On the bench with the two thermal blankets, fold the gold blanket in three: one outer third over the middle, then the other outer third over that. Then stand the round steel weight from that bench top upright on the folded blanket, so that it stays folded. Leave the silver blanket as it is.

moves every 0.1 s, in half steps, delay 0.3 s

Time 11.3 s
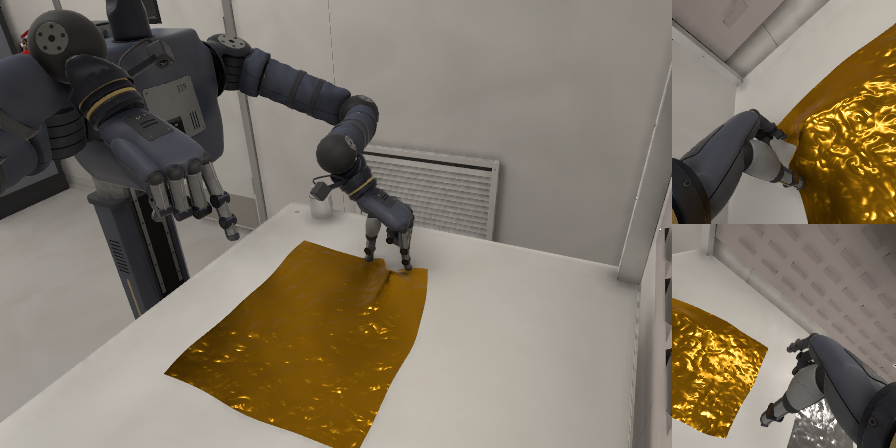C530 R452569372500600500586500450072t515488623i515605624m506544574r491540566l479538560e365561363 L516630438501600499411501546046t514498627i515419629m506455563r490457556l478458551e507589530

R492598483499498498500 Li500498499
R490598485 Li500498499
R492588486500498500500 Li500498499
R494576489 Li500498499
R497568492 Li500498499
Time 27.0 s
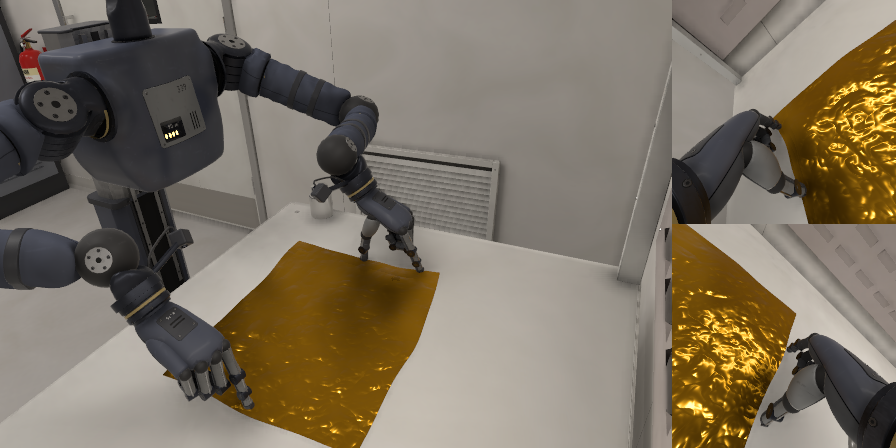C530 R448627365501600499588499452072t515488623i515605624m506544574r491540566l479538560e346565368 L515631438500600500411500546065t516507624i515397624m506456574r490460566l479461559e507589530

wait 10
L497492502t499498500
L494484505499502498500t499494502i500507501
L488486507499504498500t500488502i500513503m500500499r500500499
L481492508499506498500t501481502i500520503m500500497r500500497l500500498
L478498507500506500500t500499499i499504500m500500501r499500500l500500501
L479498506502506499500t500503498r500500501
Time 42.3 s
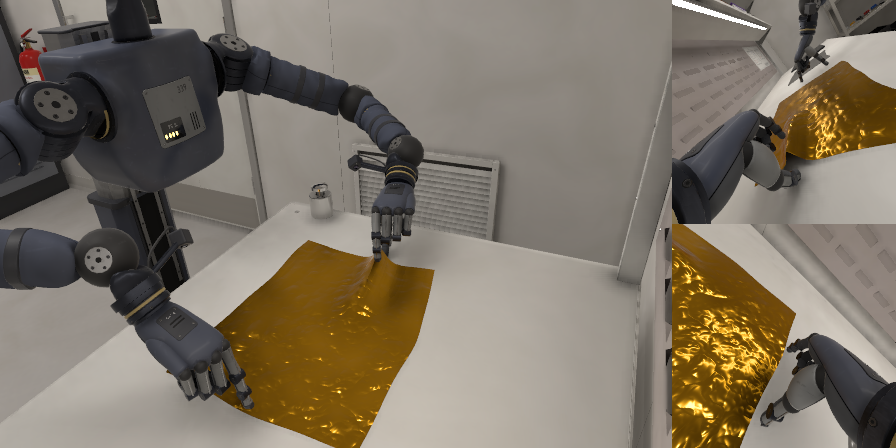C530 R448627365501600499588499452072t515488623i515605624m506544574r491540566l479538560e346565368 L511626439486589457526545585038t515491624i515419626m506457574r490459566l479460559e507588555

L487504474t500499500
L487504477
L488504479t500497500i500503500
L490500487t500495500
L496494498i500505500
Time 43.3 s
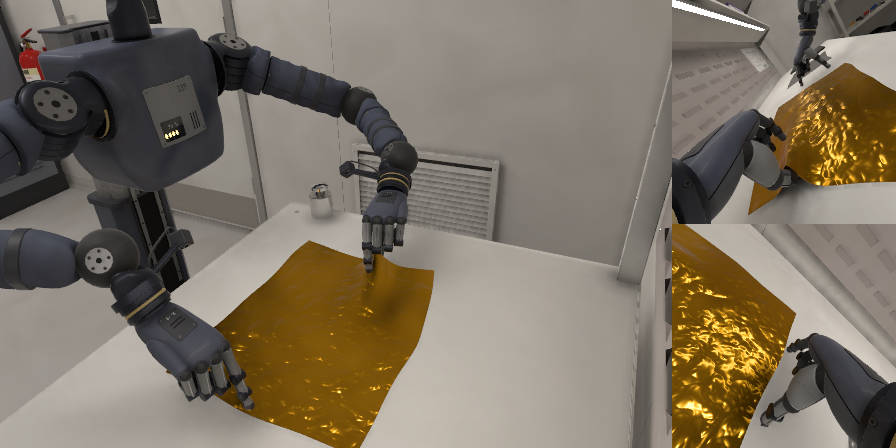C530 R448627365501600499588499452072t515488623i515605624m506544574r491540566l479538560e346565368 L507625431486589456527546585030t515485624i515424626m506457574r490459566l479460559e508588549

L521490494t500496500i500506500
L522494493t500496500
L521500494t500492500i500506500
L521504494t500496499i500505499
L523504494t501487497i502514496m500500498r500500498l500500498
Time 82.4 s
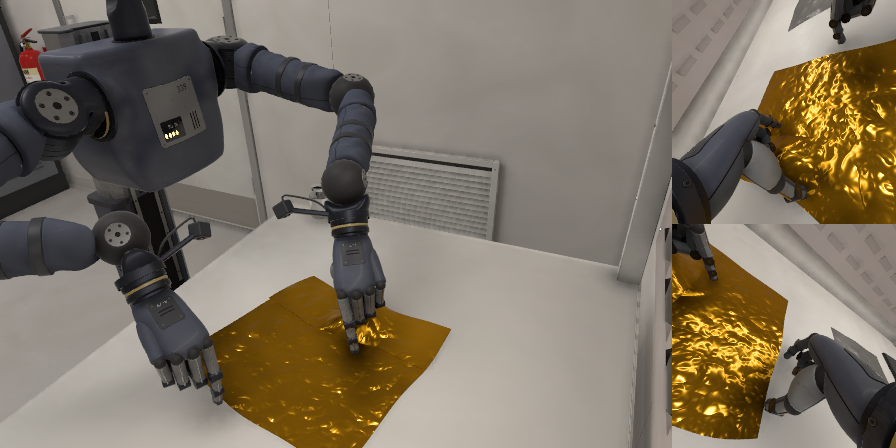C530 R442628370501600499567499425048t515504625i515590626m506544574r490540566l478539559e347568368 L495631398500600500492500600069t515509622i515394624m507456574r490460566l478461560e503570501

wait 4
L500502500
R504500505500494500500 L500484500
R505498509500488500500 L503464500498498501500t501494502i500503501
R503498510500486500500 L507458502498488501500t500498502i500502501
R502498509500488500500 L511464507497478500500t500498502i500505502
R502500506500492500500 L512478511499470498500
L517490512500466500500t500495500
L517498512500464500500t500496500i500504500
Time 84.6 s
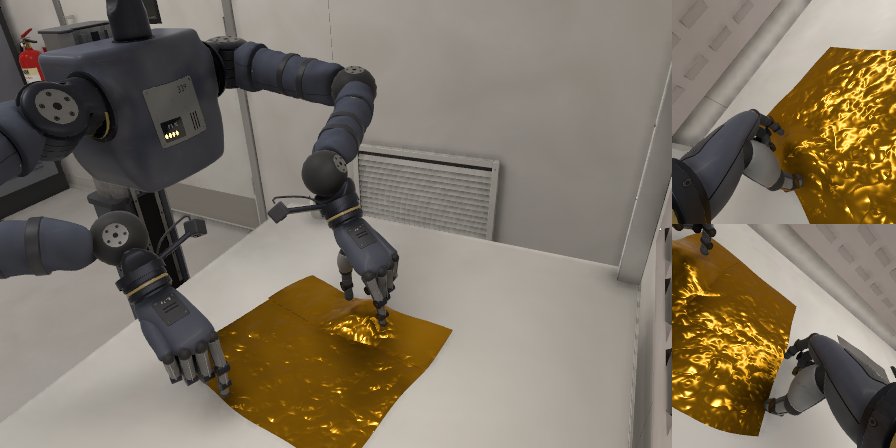C530 R443628372501600499574499432048t515504625i515590626m506544574r490540566l478539559e346567368 L501627402500600498442502581044t515494625i515413626m507456573r490460565l479461559e504566502

hold
Li500498500
R498500501 L500498503
hold
hold
L500500500
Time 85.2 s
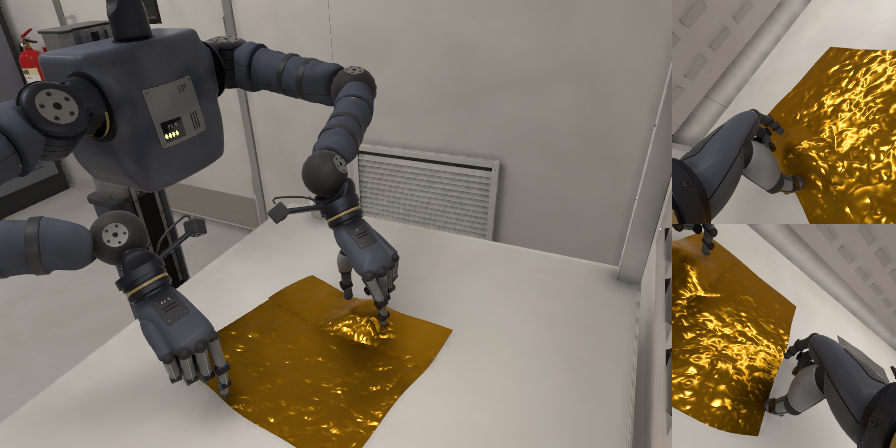C530 R443628372501600499574499432048t515504625i515590626m506544574r490540566l478539559e346567368 L501627402500600498442502581051t515498624i515408625m506456574r490460566l479461560e504566502

hold
R501502502 L500504500
R501506502 L500510500503498500500
R501508502 L499516498
R500510500 L499520498
R500510500 L500518500
L500512500
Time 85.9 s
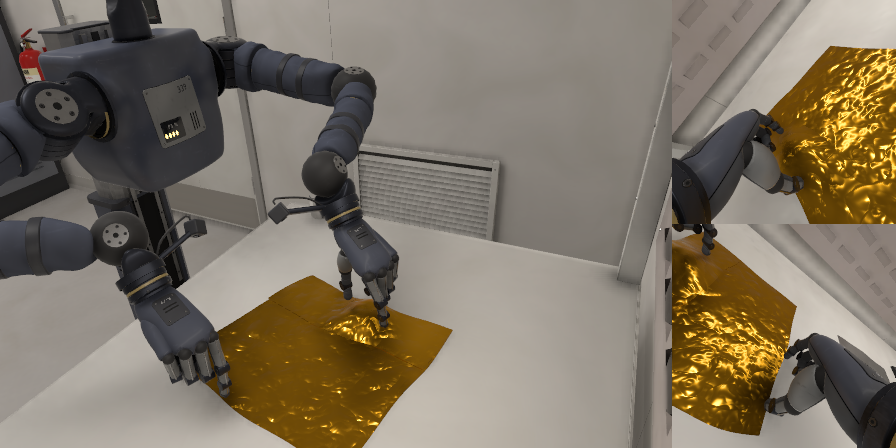C530 R443629372501600499574499432048t515504625i515590626m506544574r490540566l478539559e347568368 L501628402500600499441501581052t515499624i515408625m506456574r490460566l479461560e504567501

L501510502
L501508502
R502502499 Lt500503500i500497500
R502504499 L503506498
R500504500 L503506498t500506500i500494500
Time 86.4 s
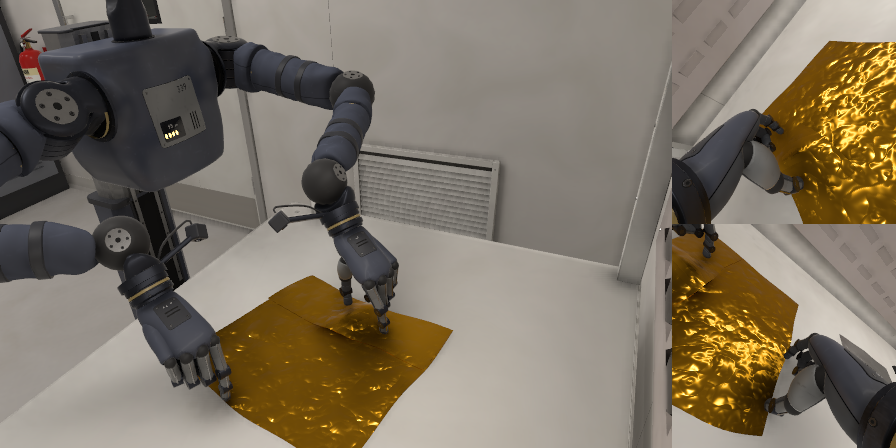C530 R443630372501600499574499432048t515504625i515590626m506544574r490540566l479539559e347568369 L501630402500600499441501581052t515499624i515408625m506456574r490460566l479461560e503568501

R500504500t500500499 L503506498t500506500i500495500
L505506496t501507500i501493500
R500506500 L505506496t501506500
Rt500502500i500498500 L505506496t501507498i501493498
Rt500508500i500493500m500500498r500501499l500500499 L505508496i500494498
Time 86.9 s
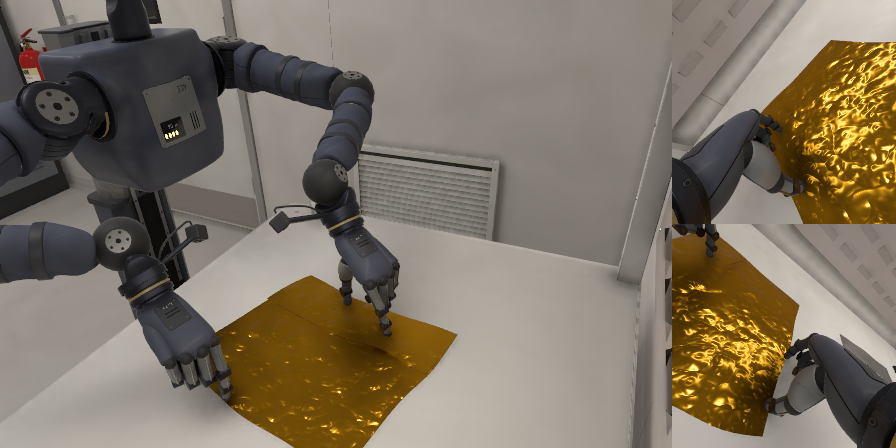C530 R443631372501600499574499432048t515504624i515590626m506544574r490540566l479539559e347568369 L502630401500600499441501581061t514505624i515401625m506456574r490460566l479461560e503568500

Rt500510500i500490500m500500497r500500497l501500497 L505508496t501508497i500491497
Rt500511500i500491500m500500497 L503506495t501506497i500494497
R500506497t500511500i500492500m500500497r500500497l501501497 L503504495i500497498
Rm500500497r500500497 L502504496t501501500i500501500
R500504497m500500497l500500498 L502506499t502498502
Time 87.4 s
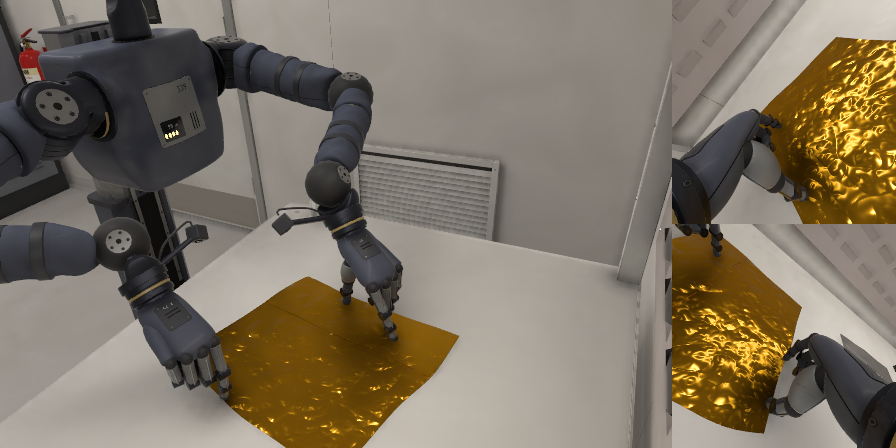C530 R443631372501600499574499432039t515509624i515583626m506544572r491540564l479539557e347568369 L503631400500600499441501581074t515513622i516392623m506456574r490460566l479461560e502569499

Ri500497499m500500497r499501498l500501498 Lt501497502i500499499
Rm500500499r499501499l500501500 Lt500496502i500499499
Rm500500501r500501501l500500501 Lt498495501
Rm500500503r500500502l500499502
Rm500500503r500500503l500499502 Lt498495501
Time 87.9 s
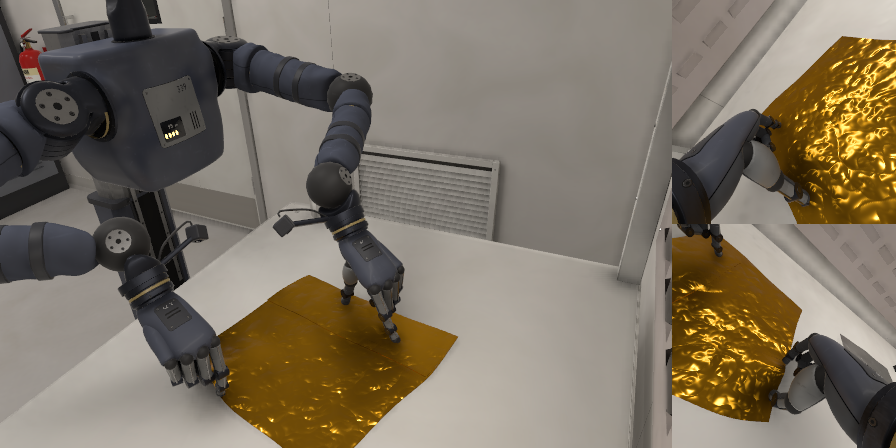C530 R443631372501600499574499433029t515517624i515577625m506544567r490540560l479540554e347568369 L503631400501600499441501581076t517516622i515394623m506456574r490460566l479461560e502569499

Rm500500503 Lt499495502
Ri500501501r500500502l501500502
Rm500500502
Lt499496501
Rr500500501l500500501 Lt499496501
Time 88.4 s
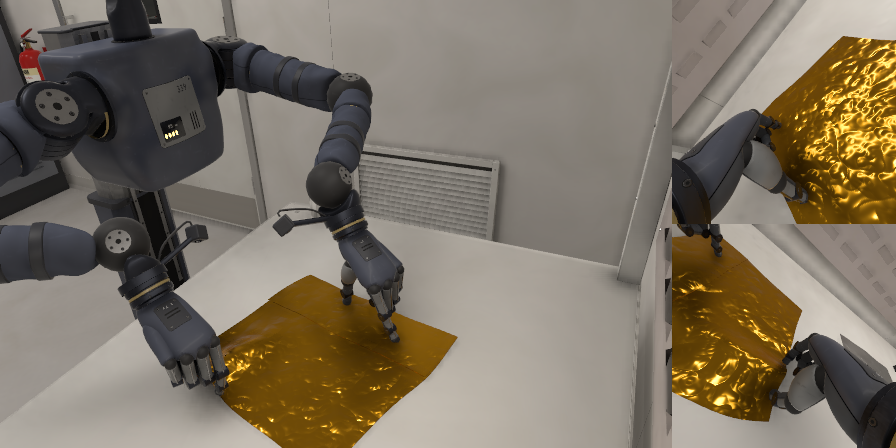C530 R443631372501600499574499432027t515517624i515576625m506544570r490541563l478540556e347568369 L503631400500600499441501581073t515513622i515394624m506456574r490460566l479461560e502569499

Ri500499500
hold
Rm500500501
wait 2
Lt500495501
hold
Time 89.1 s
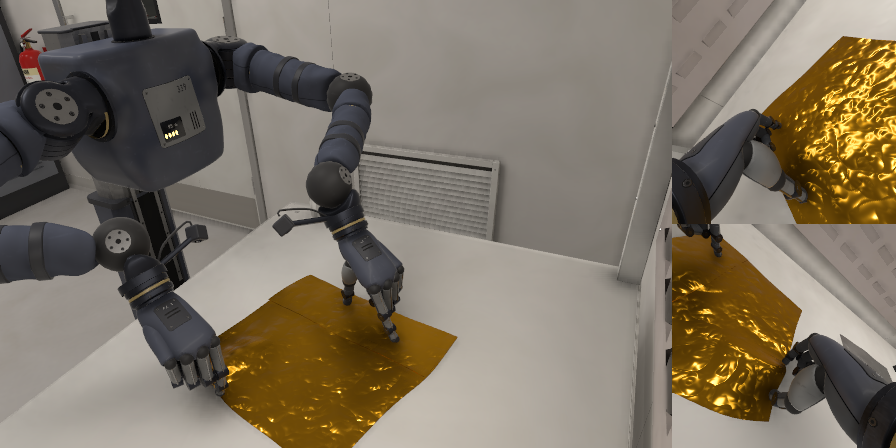C530 R443631372501600499574499433028t515517624i515576626m506544573r490541565l479539558e347568369 L503631400500600499441501581072t515512623i515395624m506456574r490460566l479461560e502569499

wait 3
Li499497499
hold
Lt501496500
hold
Li500501500
Lt501497501
hold
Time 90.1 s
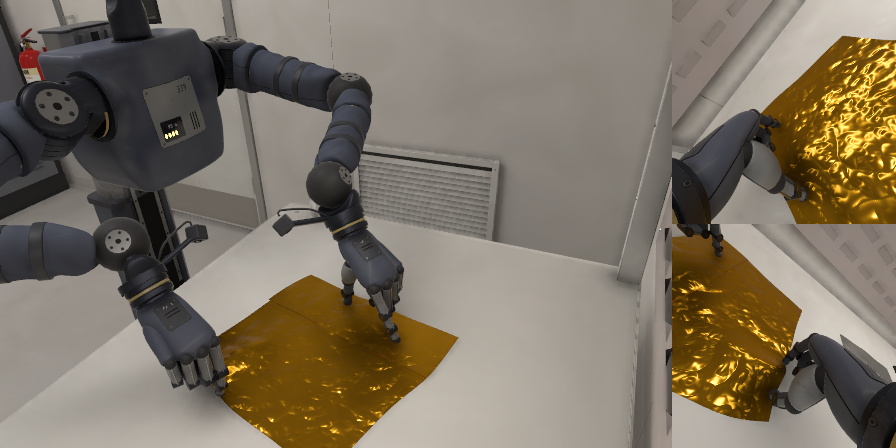C530 R443631372501600499574499433028t515517624i515576626m506544573r490541565l479539558e347568369 L503631400500600500441500581072t515511623i515392623m506456574r490460566l479461560e502569499

Li501502501
hold
Li500503501
hold
Lt501498500
Li500502501
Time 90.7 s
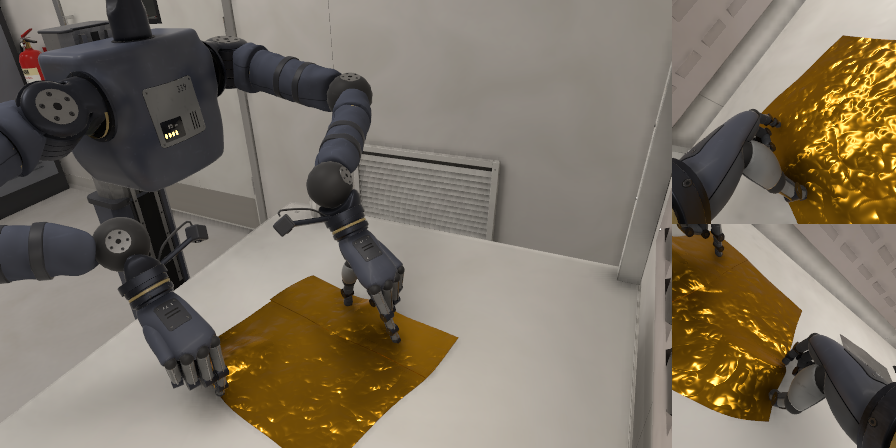C530 R443631372501600499574499432028t515517624i515576626m506544573r490541565l479539558e347568369 L503631400500600500441500581070t515510623i515394623m506456574r490460566l479461560e502569499

hold
Lt500497501i500503501
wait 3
Lt500498501i500503501
Li500504501
Li500505501
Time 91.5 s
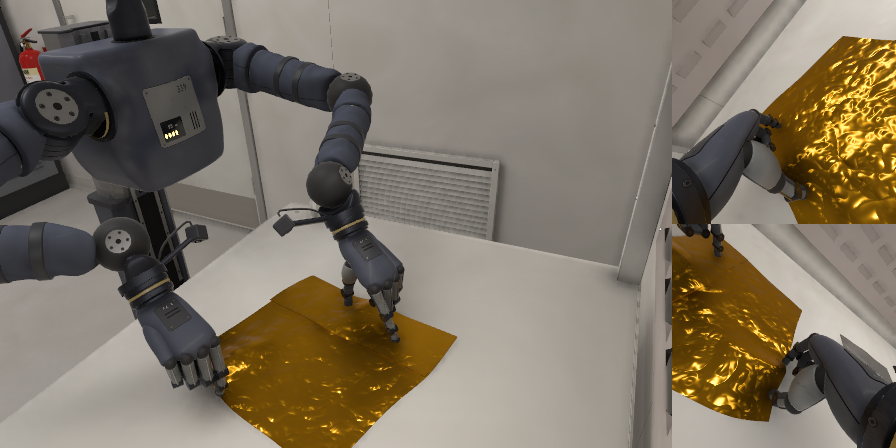C530 R443631372501600499574499432028t515517624i515576626m506544573r490541565l479539558e347568369 L503631400500600499441501581069t515509623i515395624m506456574r490460566l479461560e502569499

Li500505501
Li500505501
Lt500499500i500505502
Li500506502
Li500507502
R502498499
R500482500r500500501 Li501507501
R500464500500502500500m500500501l500500501
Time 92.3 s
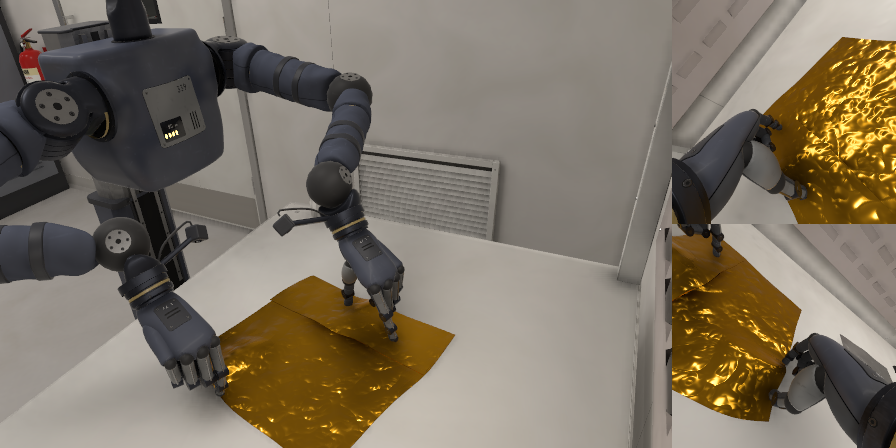C530 R443631372501600499574499432028t515517624i515576626m506544573r490541565l479539558e347568369 L503631400500600499441501581067t515509623i515399625m506456574r490460566l479461560e502569499

R499460498503510500500t500500501 Li501506501
R499466498507520502500t500498501i500501500
R499476498510528503500 Li500505502
R499486498511532504500t500498500i500502500 Li500506502
R498492497509534505500
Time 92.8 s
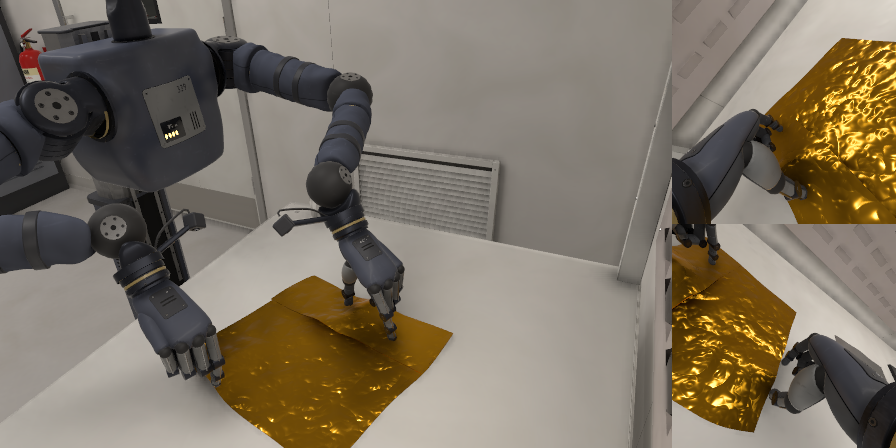C530 R442624372501600500570500429027t515518624i515576626m506544574r490541566l479539559e347567368 L503631400501600499441501581065t516509623i516402625m506456574r490460566l479461560e502569499

R496498498511534507500t500498500i500502500 Lt500499500
R496498498511534504500 Li501504501
R499500498511534504500t500498500i500502500
R499502498511534504500 Li501503500
R498502497511534504500t500498500i500502500 Li501502500
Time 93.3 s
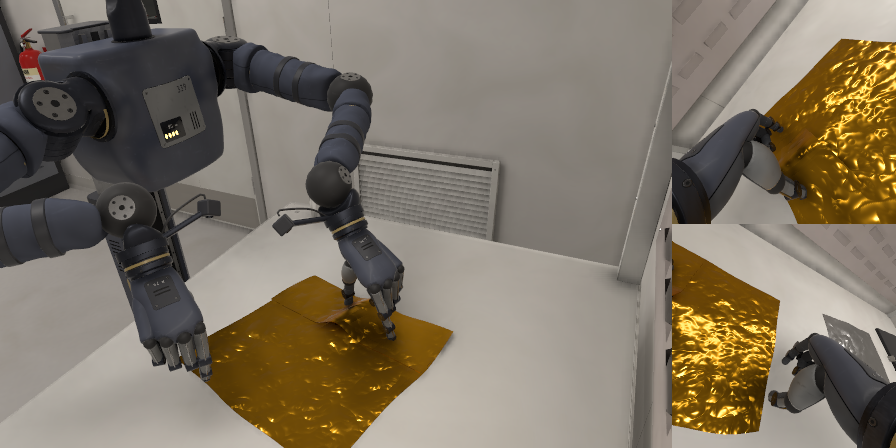C530 R441621372498600509549509413030t515515625i515578626m506544574r490541566l479539559e352570367 L503631399501600499441502581064t515509623i515403626m506456574r490460566l479461560e502569499

R496502498511534504500 Li500501500
R497504500511534504500t500498500i500502500
R498504501512534503500
R500506500512534503500
R500508500512532503500
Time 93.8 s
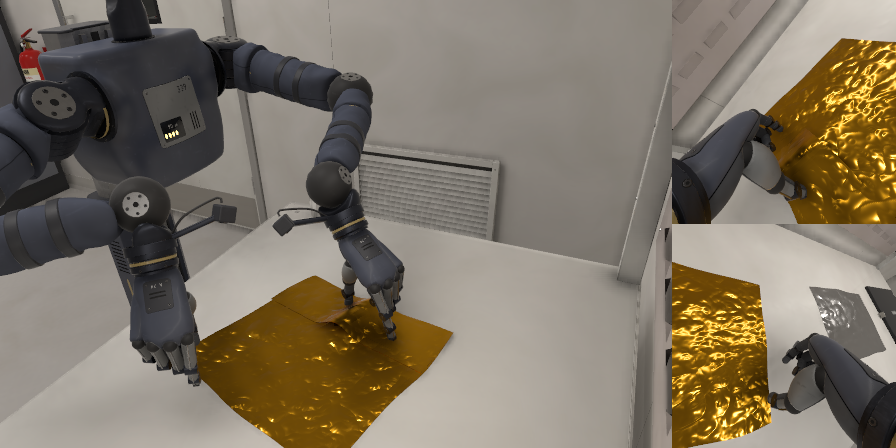C530 R440621372500598521516520403034t515513625i515581626m506544574r490541566l479539559e358576367 L503631400501600499441501581065t516509623i515402626m506456574r490460566l479461560e502569499

R500510500514532502500
R501512502514532502500
R502514503513534500500
R504518505514532499500 Li501502501
R504520505513528497500
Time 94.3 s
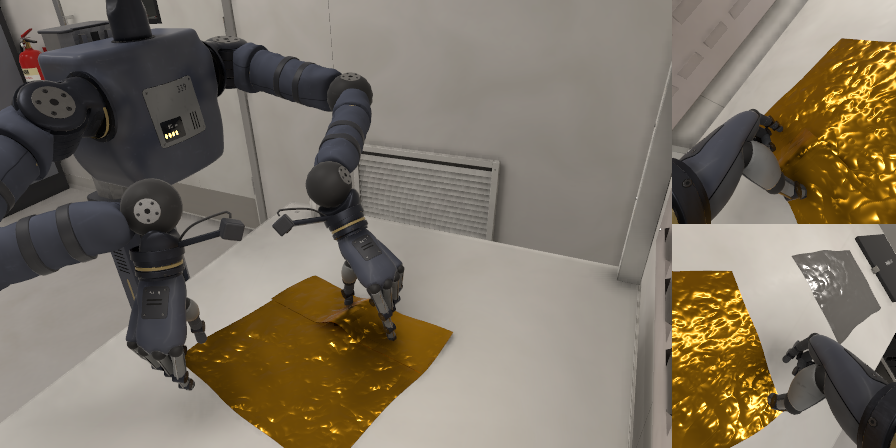C530 R440622373507595531486532406036t515512625i515582626m506544574r490541566l479539559e362579367 L503631400501600499441501581064t515509623i515402626m506456574r490460566l479461560e502569499

R505516503510522497500
R504510502509516498500 Li501501500
R503506500
Li501500500
Li501499500
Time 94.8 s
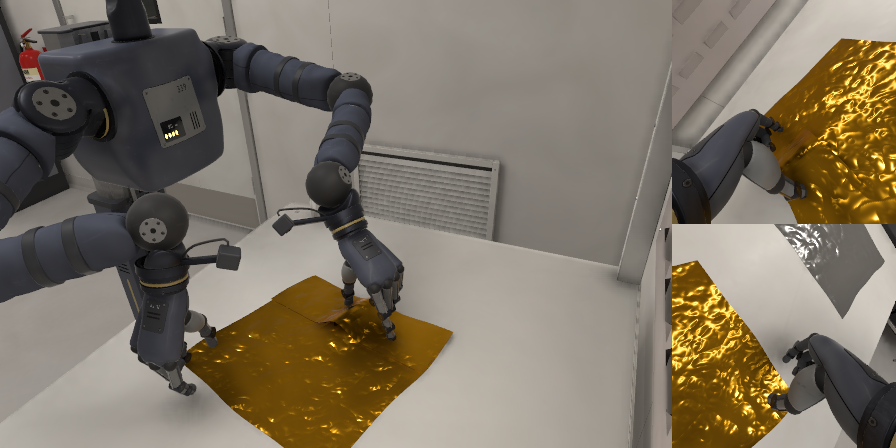C530 R441626375518591539464542417036t515512625i515582626m506544574r490541566l479539559e363581367 L503631400501600499441502581064t515509623i515403626m506456574r490460566l479461560e502569499

hold
hold
hold
R503502498
Li500500499
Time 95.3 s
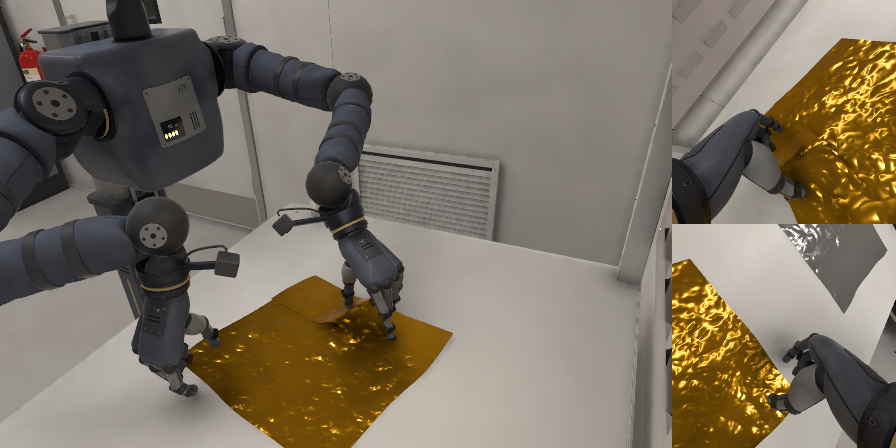C530 R441627375518590540462544418036t515512625i515582626m506544574r490541566l479539559e363582368 L503631400501600499441501581065t516509623i516401626m506456574r490460566l479461560e502569499

hold
Lt501500500
Li500501501
Li500502501
Li500503501
Li500504501
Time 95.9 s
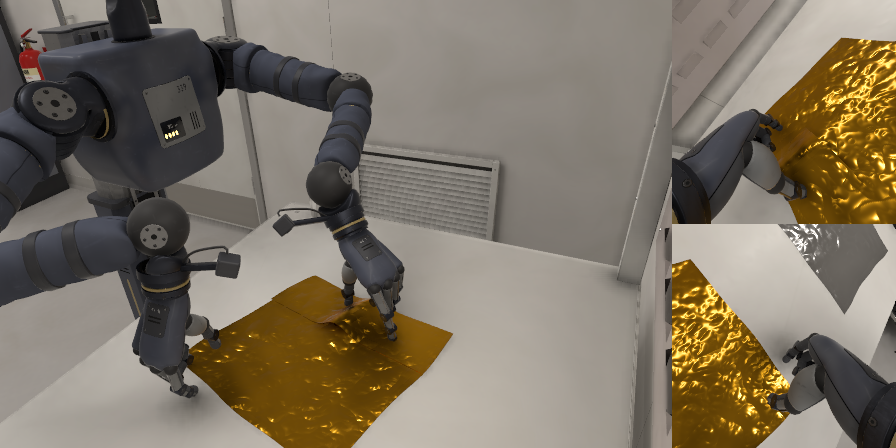C530 R442627375518590540463544418036t515512625i515582626m506544574r490541566l479539559e363582368 L503631400500600499441501581065t516509623i516401625m506456574r490460566l479461560e502569499

hold
Li500504501
Li500504501
Li500505501
Lt502499500
hold
hold
Lt502499500
Lt502500500i500505501
hold
hold
hold
L500510503i500506501
hold
hold
hold
hold
hold
hold
Li501506501
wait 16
Li500505501
hold
hold
hold
hold
hold
hold
hold
hold
hold
hold
hold
hold
hold
hold
R504498499497494500500i500501500
R506496498494486502500t500498500i500502500 L500508503i501505501
R508494497491478502500
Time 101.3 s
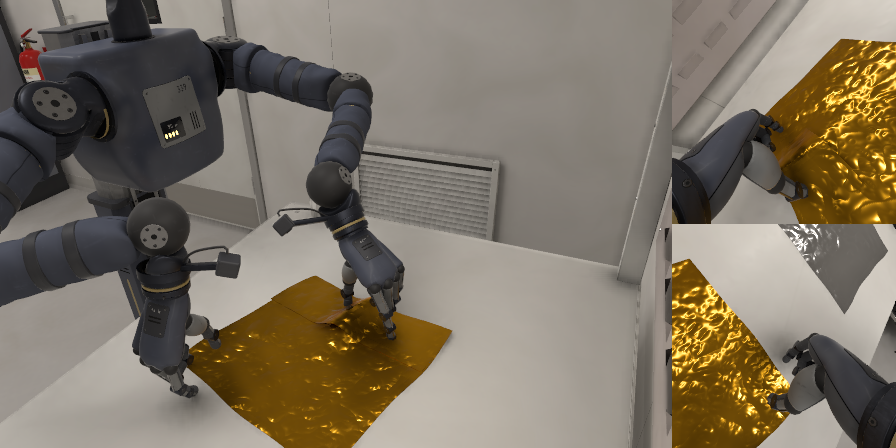C530 R442627375518590540463544418036t515512625i515582626m506544574r490541566l479539559e363582368 L503631399501600498441502581064t518509623i515404626m506456574r490460566l479461560e502569499

R509494495487472503500t500498500i500502500
R511492494487470503500 L498508501
R511492494487468503500t501498500i500502500
R509494493486466501500
R509496493486466501500t500498500i500502500
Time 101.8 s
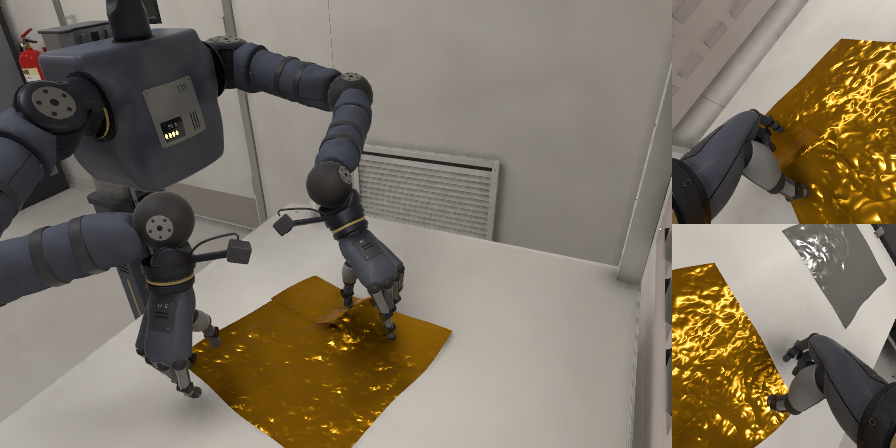C530 R443625373509594534480535409039t515510625i515584626m506544574r490541566l479539559e365581367 L503631400501600499441502581064t518509623i516404626m506456574r490460566l479461560e502569499

R509498493486468498500
R511500494486468498500t500498500i500502500
R509500495488468497500
R509502495488466497500t500498500i500502500 Li500505501
R508504494486466496500i500501500
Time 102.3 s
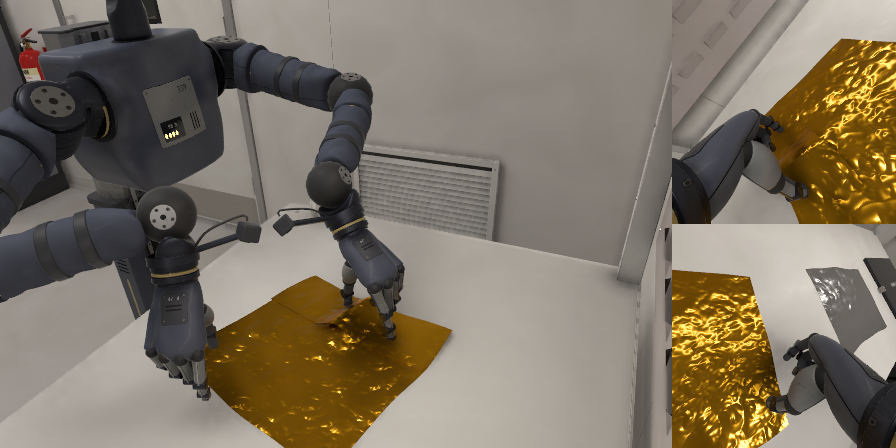C530 R445624371500597523509523403042t515507625i515587626m506544574r490541566l479539559e365580367 L503631399501600499441502581064t518509623i516404626m506456574r490460566l479461560e502569499

R509504493488468494500t500498500i500501500
R509504493489468496500i500501500
R508506494489466496500t500498500i500502500
R508506494488466494500
R508504494488468494500
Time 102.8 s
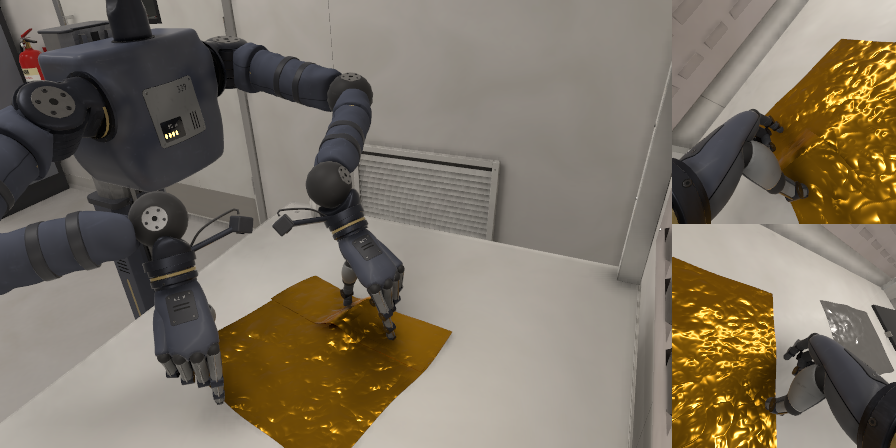C530 R447625369498599512535512407046t515505625i515588626m506544574r490541566l479539559e361578367 L503631399501600498441502581064t518509623i515404626m506456574r490460566l479461560e502569499

R508506494489468496500 Li501504501
R506508495492470496500
R503510498495476497500
R502508499498482497500
R502504499499490498500
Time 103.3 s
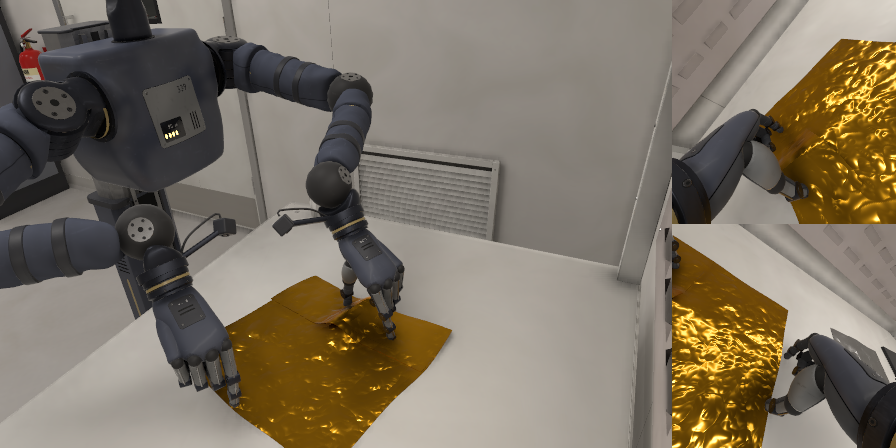C530 R450627367500600501564501423048t515504625i515590626m506544574r490541566l479539559e355574367 L503631399501600498441502581064t518509623i515404626m506456574r490460566l479461560e502569499

R502502499
Li501503501
hold
hold
hold
Li501502500
